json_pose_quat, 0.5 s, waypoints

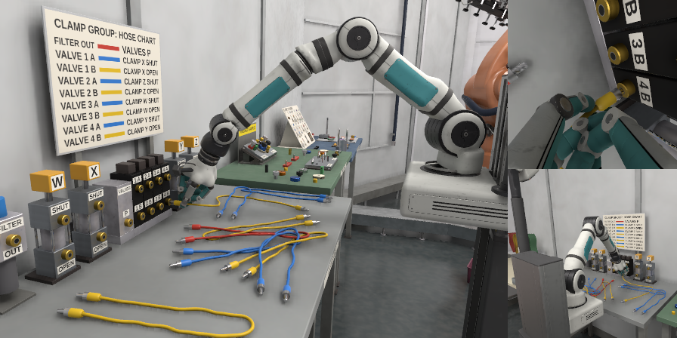R 750 240 55, 49 5 -87, 36 -92 15, 11, tips 0 -10 147, -20 7 93, 12 16 147, -6 8 147, 12 4 124. Base. Camera 123 1132 393, 40 -89 -22, -91 -42 1
{"arm": {"position": [0.750, 0.240, 0.055], "rotation": [0.028, 0.946, 0.197, 0.255], "gripper": 0.011, "thumb": [0.000, -0.010, 0.147], "index": [-0.020, 0.007, 0.093], "middle": [0.012, 0.016, 0.147], "ring": [-0.006, 0.008, 0.147], "little": [0.012, 0.004, 0.124]}, "base": [0.000, 0.000, 0.000]}

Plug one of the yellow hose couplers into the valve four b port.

{"arm": {"position": [0.756, 0.241, 0.056], "rotation": [0.028, 0.946, 0.196, 0.256], "gripper": 0.000, "thumb": [0.000, -0.005, 0.144], "index": [-0.020, 0.007, 0.094], "middle": [0.013, 0.017, 0.147], "ring": [-0.003, 0.005, 0.145], "little": [0.013, 0.004, 0.124]}}
